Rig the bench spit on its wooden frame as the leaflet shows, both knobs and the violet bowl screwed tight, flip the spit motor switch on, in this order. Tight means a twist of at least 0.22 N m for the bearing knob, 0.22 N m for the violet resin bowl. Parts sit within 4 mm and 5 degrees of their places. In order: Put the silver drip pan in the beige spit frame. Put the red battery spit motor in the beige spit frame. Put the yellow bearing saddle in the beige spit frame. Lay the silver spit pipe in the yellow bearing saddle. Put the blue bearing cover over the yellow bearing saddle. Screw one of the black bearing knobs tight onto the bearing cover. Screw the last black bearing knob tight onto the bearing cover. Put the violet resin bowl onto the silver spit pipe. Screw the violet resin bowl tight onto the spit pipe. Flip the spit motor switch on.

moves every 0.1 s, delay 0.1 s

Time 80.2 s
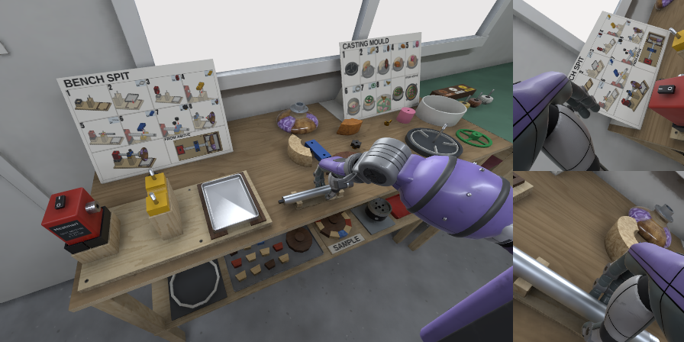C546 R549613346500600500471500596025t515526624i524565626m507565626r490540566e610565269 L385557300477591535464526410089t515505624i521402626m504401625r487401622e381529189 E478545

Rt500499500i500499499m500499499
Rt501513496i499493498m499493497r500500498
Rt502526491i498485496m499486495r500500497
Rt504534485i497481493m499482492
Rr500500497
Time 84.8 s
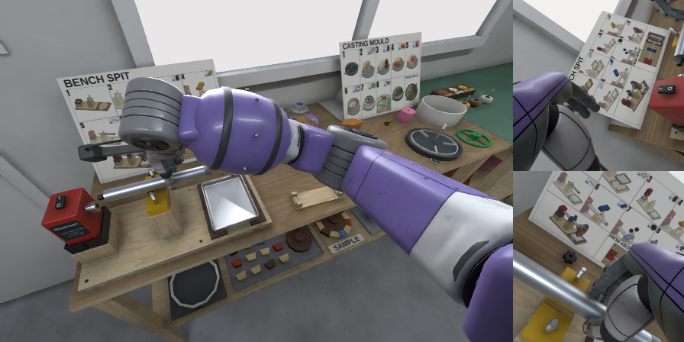C546 R455581328497600495462504593019t515529624i524562625m506562625r490543556e538556314 L385557300477591535464526410089t515505624i521402626m504401625r487401622e381529189 E478545

R500509500
R499506500
R497504499
R497501498500500500500
hold
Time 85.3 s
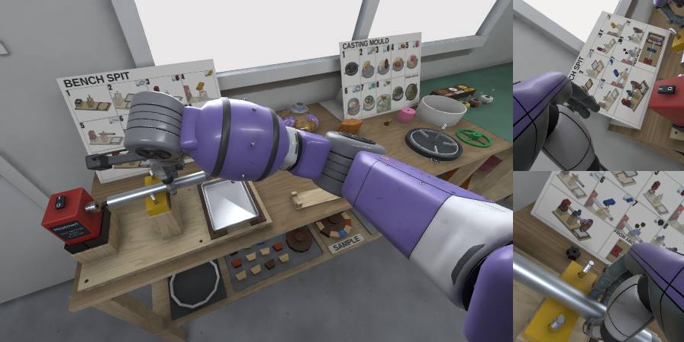C546 R454585328497600494462505593018t515529624i524562625m506562625r490543556e538557314 L385557300477591535464526410089t515505624i521402626m504401625r487401622e381529189 E478545

hold
R499501499t503526490i497486494m500487494
Rt501509498i499495499m500495499
Rt500499500i500501500m500501500
Rt500499500i501502500
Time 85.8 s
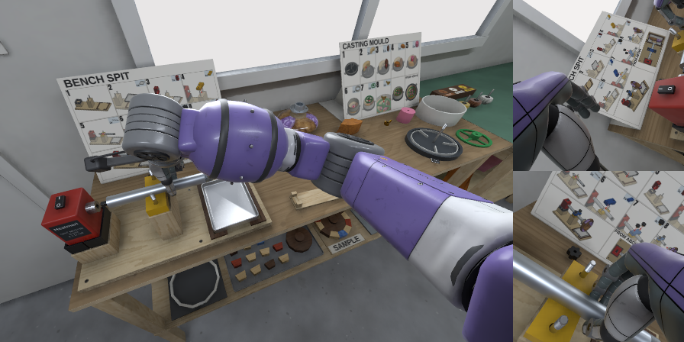C546 R454585328497600494463504593021t515527624i524562625m506562625r490543556e537557314 L385557300477591535464526410089t515505624i521402626m504401625r487401622e381529189 E478545

Rt500499500i501502500m500502500
Rt500499500i501503500m500502500
Rt500496500i500507500m500506500r500499501
Rt500494500i500511500m500507500r500499505
R499500500t500496500i500512500m500506500r500499505
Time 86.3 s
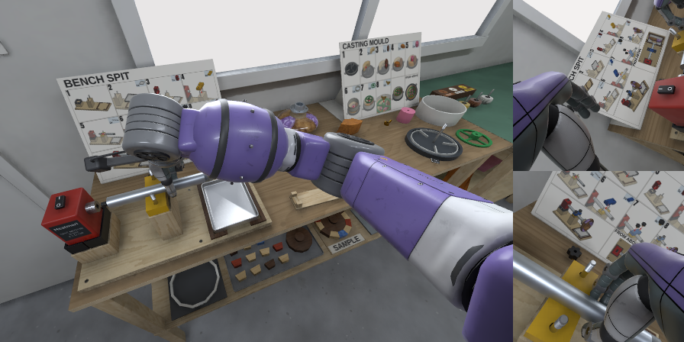C546 R454585328497600494463505593031t515522624i523567625m506569625r490542558e537557314 L385557300477591535464526410089t515505624i521402626m504401625r487401622e381529189 E478545

Rt500499500i500510500r500499505
R501500501500500499500r500499505
R506500502502500499500i501507501r500499504
R511500503503501498500r500499503
R515500503504501498500i500497501
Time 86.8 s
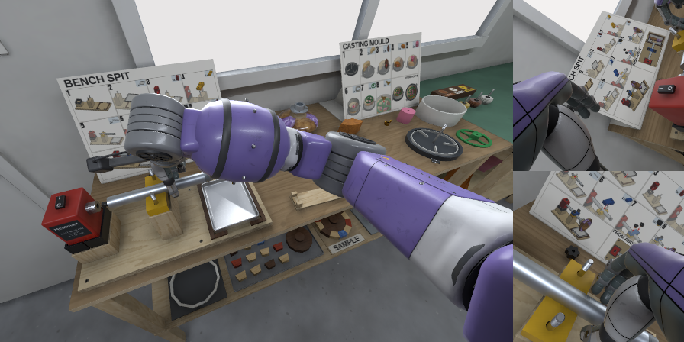C546 R457585328499600496463503593039t515521624i524578625m506572625r490540565e539557314 L385557300477591535464526410089t515505624i521402626m504401625r487401622e381529189 E478545

R515500503504501498500i500495500
R509500502i500495500
hold
hold
R500500500t500503500i500497500m500497500
Rt500505500i500495500m500495500
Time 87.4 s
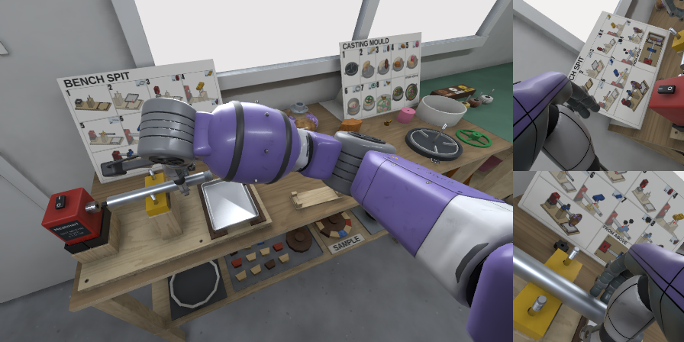C546 R460585329500600500464500593036t515521624i524572625m506572625r490540566e542557314 L385557300477591535464526410089t515505624i521402626m504401625r487401622e381529189 E478545

Ri500495500m500495500
Rt500504500i500495500m500495500
Rt500504500i500496500
Rt500503499i500498499m500498499
Rt501510497i499495498m500495498r500500498
